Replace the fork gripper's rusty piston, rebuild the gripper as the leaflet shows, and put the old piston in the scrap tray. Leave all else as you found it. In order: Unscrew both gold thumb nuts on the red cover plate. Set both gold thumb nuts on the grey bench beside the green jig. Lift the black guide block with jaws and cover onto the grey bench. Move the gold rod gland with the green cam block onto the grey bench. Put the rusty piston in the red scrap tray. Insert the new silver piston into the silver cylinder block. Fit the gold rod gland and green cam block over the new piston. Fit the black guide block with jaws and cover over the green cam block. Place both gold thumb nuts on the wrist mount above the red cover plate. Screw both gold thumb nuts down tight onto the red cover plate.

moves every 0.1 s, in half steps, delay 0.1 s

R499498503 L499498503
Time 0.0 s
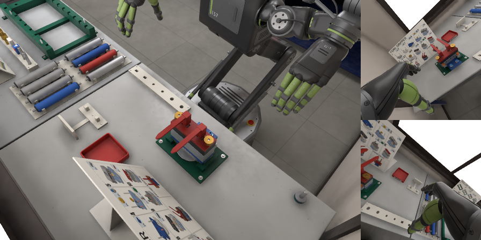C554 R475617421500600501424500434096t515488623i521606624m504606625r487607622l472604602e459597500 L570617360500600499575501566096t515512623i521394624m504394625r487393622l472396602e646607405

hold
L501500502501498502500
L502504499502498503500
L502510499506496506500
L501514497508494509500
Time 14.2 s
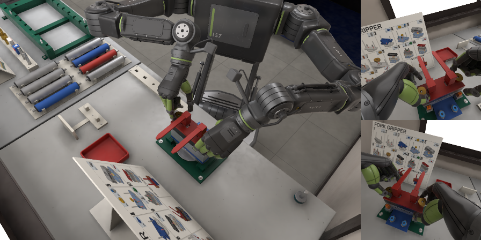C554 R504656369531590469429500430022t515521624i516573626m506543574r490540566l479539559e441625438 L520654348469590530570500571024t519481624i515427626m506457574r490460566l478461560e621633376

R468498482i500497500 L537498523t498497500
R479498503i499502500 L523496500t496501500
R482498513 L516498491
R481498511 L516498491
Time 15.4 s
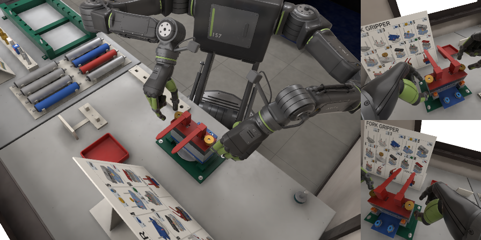C554 R497656374531590469429500430018t514525624i515573625m506543574r490540566l479539559e435626446 L528654343469590531570500572020t515479625i515432625m506457574r490460566l478461560e625634377

R543498514t501496501 L459498489i500496501e459488489
R518498492 L482498513
R506498483t500498500 L495496524
R508498482t500499500 L494500525
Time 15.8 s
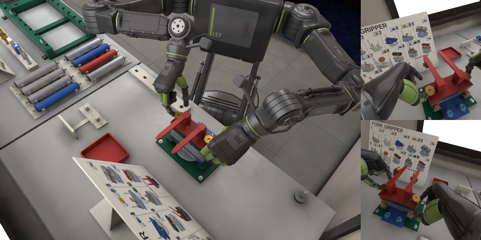C554 R502655374530590469428500430022t515521624i514574625m506543574r490540566l479539559e438625441 L522654342469590530570500572022t510479624i515428626m506457574r490460566l478461560e621633375

R513498483 L490500522t506500501
R517500485 L483500519t508498500
R518500492i501495500 L480498514t509496500
R517498493i501493500 L482498513t508493500
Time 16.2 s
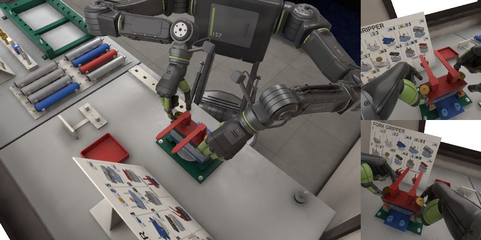C554 R504655371530590469429500430026t515520624i514579626m506543574r490540566l479539559e440625438 L520654345469590530570500571029t514486625i515428626m506457574r490460566l478461560e620633375

R492498479 L506496526t506490499
R469498467i502491499 L532496539t503490499
R467498483i501497500 L537498523t499497500
R477498504i500501500 L523498500t497502500
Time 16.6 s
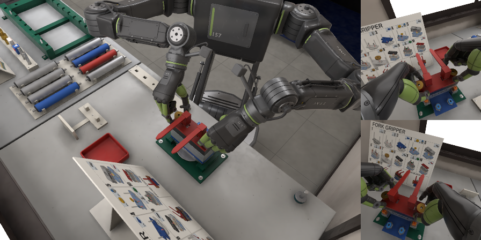C554 R501656366531590469429500430022t515520624i516571625m506543574r490540566l479539559e440625439 L523654351469590530570500572020t519477624i515428626m506457574r490460566l478461560e624633376

R484498512 L516498491t496503500
R481498511t498503500i499502500 L517498490i499503499
R481498507t497505499 L519498496i499504499
R481498504 L519498500i499506499
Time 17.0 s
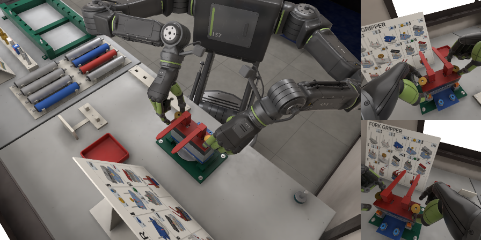C554 R497656368531590469429500429027t516515625i515573625m506543574r490540566l479539559e437626443 L527654349469590530570500572025t515479624i515422626m506457574r490460566l478461560e628634377

R480496498t497508499 L519498505i500507499
R482496497t499509499 L517498506i501509498
R490498518t500509499 L509498488i502510498
R499498538t502509499 L500500468
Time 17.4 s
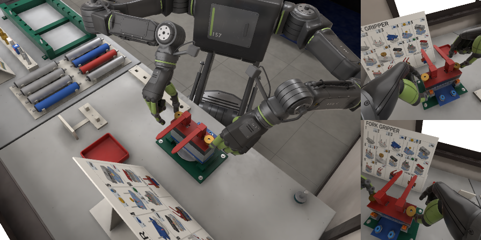C554 R494656369531590469429500429021t513522624i515573625m506543574r490540566l479539559e435626445 L531654348469590530570500572022t515479624i515428624m506457574r490460566l478461560e630634378

R502498531t502502500 L496500474i500502500
R500498512t502497501 L499498491i500497501
Rt501496501
Li500498501
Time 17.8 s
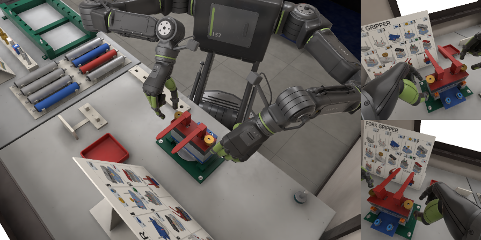C554 R494656373531590469429500430021t515522625i515573625m506543574r490540566l479539559e434626447 L530654344469590530570500572022t515479624i516428625m506457574r490460566l478461560e628634377

hold
Rt500499500
R516498511e499500498 L484498493e485492495
R546496526500498500500e517490478 L456498477500498500500
R550496522e520490472 L450496483
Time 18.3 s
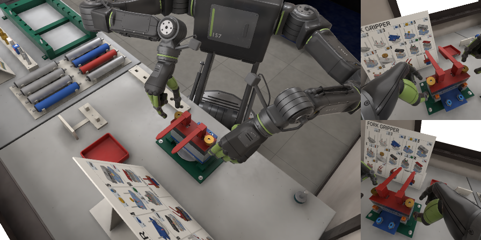C554 R499656376531590469430500429022t515521625i515573625m506543574r490540566l479539559e435625445 L526654341469590530569500572023t515479624i515427625m506457574r490460566l478461560e624633376

R530496499e516494476 L471496506
R510500485e511498487 L491498519
R508500482 L495498524
R510500482 L493500523t505500501
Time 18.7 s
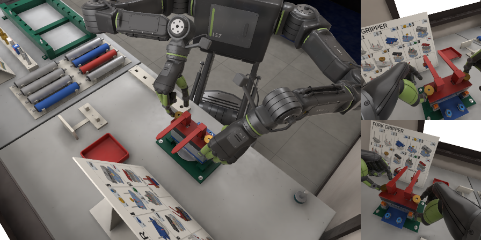C554 R502655374530590469429500429023t515521625i514575625m506543574r490540566l479539559e438624442 L522654342469590530569500572023t510480624i515427625m506457574r490460566l478461560e621632376

R514498485 L487500522t507499501
R517498490i502495500 L482500517t508497501
R520498495i502494500 L479498512t508494500
R505498488i502492499 L493498520t507492500
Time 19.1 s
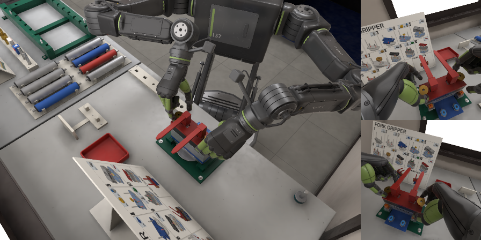C554 R505655371531590469429500429025t515521625i514578626m506543574r490540566l479539559e440624439 L520654346469590530569500572029t514486625i515427625m506457574r490460566l478461560e621632375

R478498471i501491499 L523496535t505490499
R465498472i500493499 L537496532t501494499
R473498493i499500500 L529498511t497500500
R481498511i499503500 L518498494t496503500
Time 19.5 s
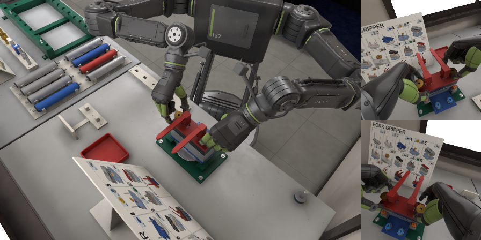C554 R501655366531590470430500429022t515519625i516569625m506543574r490540566l479539559e440625439 L524654351468590530569500572020t519476624i516426626m506457574r490460566l478461560e625632377

R482498513 L516500491
R480498509t498504499 L519500493t498502500i499504499
R480498505t497506499 L521500497i499505499
R481498500 L520500502i499507499
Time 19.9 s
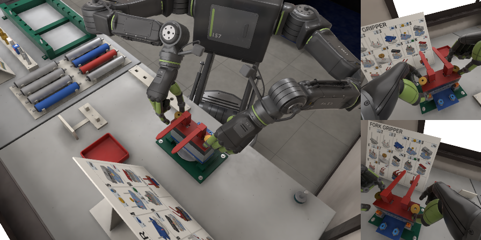C554 R497655368531590469430500429028t516515625i515573625m506543574r490540566l479539559e437625443 L527654349468590530569500572025t515479624i515422626m506457574r490460566l478461560e628633377

R481498495t498509499 L518500508i500509499
R485498506t500510499 L513500499
R495500531t502510499 L505500476i502510499
R517498545t502507499 L483498459500500500500i502508499
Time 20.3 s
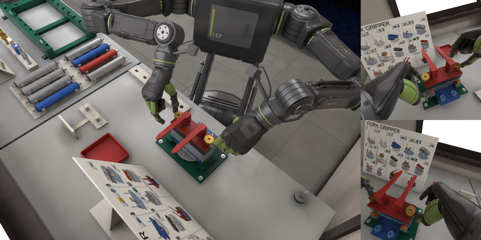C554 R494655369531590469430500429021t513522624i515573625m506543574r490540566l479539559e435626445 L531654348469590530569500572023t515480625i514428625m506457574r490460566l478461560e631634378

R545496545t501499500 L454496457i501500500
R550498529t501496500 L450498474i500496501
R529498502t501496501 L472498503
R511498484 L491498519
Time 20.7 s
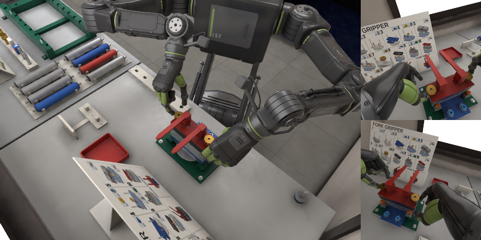C554 R502655376531590469429500429021t515522624i514573625m506543574r490540566l479539559e437625443 L523654341469590530569500572023t512480624i516428625m506457574r490460566l478461560e620633375

R507496480 L496498525t503499500e508492502
R510498482t500499500 L493500523t506500500
R514498485 L487500522t507499500
R517498490i502496501 L482498517t508497500
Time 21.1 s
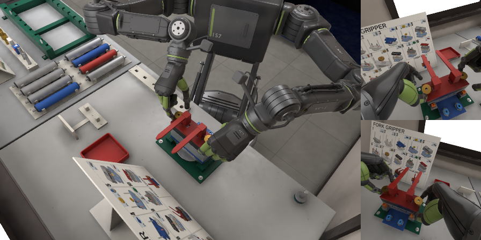C554 R503655372531590469429500429024t515521624i514577625m506543574r490540566l479539559e439624441 L522654344469590530569500572026t510483624i515427625m506457574r490460566l478461560e622632376

R520498495i502494500 L479498512t508495500
R505498488i502492500 L492496518t507492500
R477500469i502490499 L521496536t505491500
R467498471i501493499 L536496534t502493500
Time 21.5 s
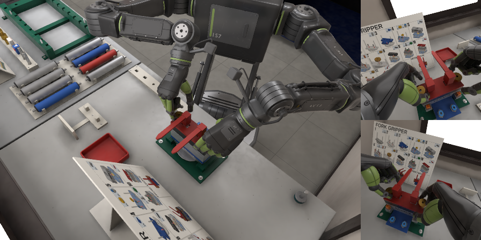C554 R503655368531590469430500429022t515520624i516571626m506543574r490540566l479539559e440625439 L521654349469590530569500572022t519478624i515427626m506457574r490460566l478461560e623632376

R474498495i499500500 L529498511t497500500
R481498511i499503500 L519498493t496502500
R482498513t499502500 L516498488t496503500
R482498508t498504500 L518500492i499504499
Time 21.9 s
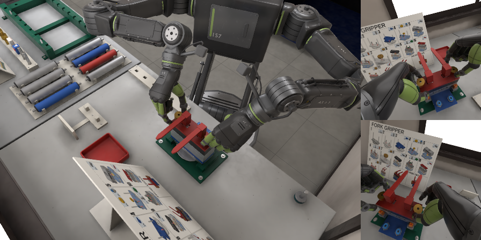C554 R499655368531590469430500429026t517517625i516572625m506543574r490540566l479539559e438625442 L526654349468590530569501572024t516478624i516423626m506457574r490460566l478461560e627633377

R481498504t497505499 L520500498i499505499
R479498501t497507499 L521500504i499507499
R479498496t497509499 L519500509i500508499
R485498506t499510499 L513500499i501510499
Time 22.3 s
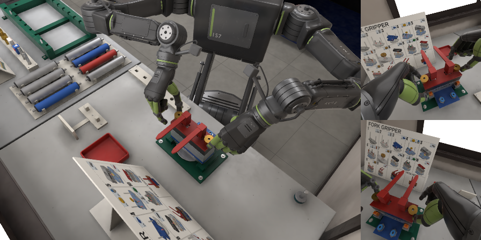C554 R495655368531590470430500429027t513516625i516573625m506543574r490540566l479539559e436626444 L530654349468590529569501573025t515479624i513422625m506457574r490460566l478461560e631633378

R494498529t501511499 L504500475
R517498545t502507499 L481498460i501508499
R546498547t502499500 L454498457i500499500
R550498529t501496500 L450498474i500496501e448490487
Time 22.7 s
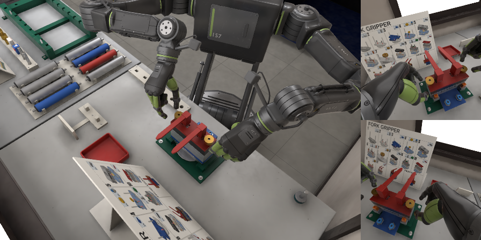C554 R499655375531590469430500429018t514525624i516573625m506543574r490540566l479539559e435625445 L526654342469590530569500572020t515479624i515431625m506457574r490460566l478461560e624634376

R530498499t501495501 L472498503
R511498484 L491496519
R508498482 L495498524t503499500
R510498482 L493500523t506500501
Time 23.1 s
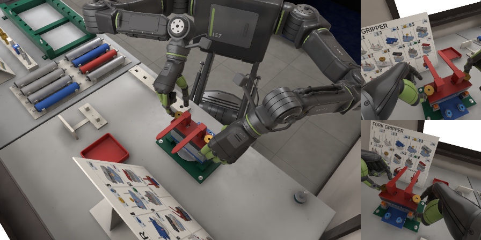C554 R502655374530590469429500430024t515520625i514575625m506543574r490540566l479539559e438624441 L522653343469590530569500572023t509480624i515427626m506457574r490460566l478461560e621632376

R514498485 L487500522t508499501
R517498490i501495500 L482498517t510497500
R520498495i501494500 L479498512
R506498487i501492500 L493496520t508492499
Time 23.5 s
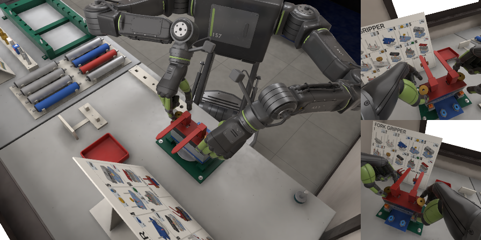C554 R505655371531590469429500429026t515520625i514579626m506543574r490540566l479539559e441624438 L519654346469590530569500572029t516486625i515427626m506457574r490460566l478461560e620632375

R479500468i501490500 L523496535t504490499
R465498472i501493499 L538496533t500494500
R471498494i500500499 L529498511t496500500
R483498510i500503500 L518498494t496502500
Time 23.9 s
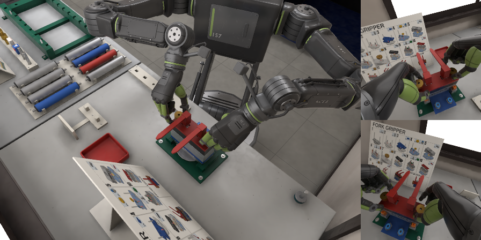C554 R500655366531590470430500429022t516519625i516569625m506543574r490540566l479539559e440625439 L524654351468590529569501573021t519477624i515426626m506457574r490460566l478461560e625632377

R482498513 L514500489t497503500
R480498509t497504499 L518500492
R480498505 L520500498i499505499
R481498500t497507499 L521500504i499507499
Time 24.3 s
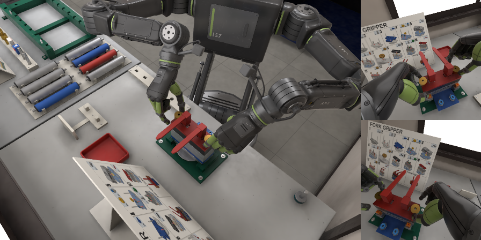C554 R497655368531590469430500429028t516515625i516572626m506543574r490540566l479539559e437626443 L528653349468590530569501572025t516479624i515422626m506457574r490460566l478461560e628633378

R481498495t498509499 L519500509i500508499
R485498506t499510499 L513500499i501510499
R494498529t501510499 L504500475
R501498537t502507499 L500500468i502508499
